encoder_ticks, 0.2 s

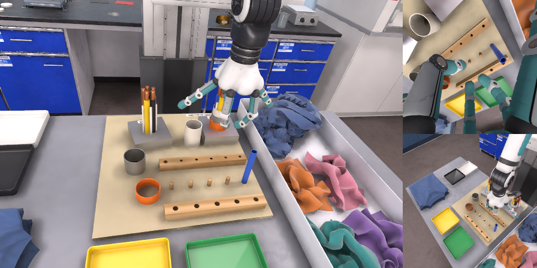R joints -6 37 114 0 28 8, 529 53 196, 0 0 -100, 100 -2 0, 30, tips 0 -23 146, 112 -37 130, 13 19 146, -14 18 146, -113 -36 130. Torso joints 884. Camera 995 -156 548, -74 23 -63, 21 97 11
1975,2474,3350,2045,2368,2136,30,0,-23,146,112,-37,130,13,19,146,-14,18,146,-113,-36,130,884

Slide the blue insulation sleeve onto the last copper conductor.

1948,2510,3288,2052,2393,2146,30,0,-23,146,112,-36,130,13,19,146,-14,18,146,-112,-36,130,884
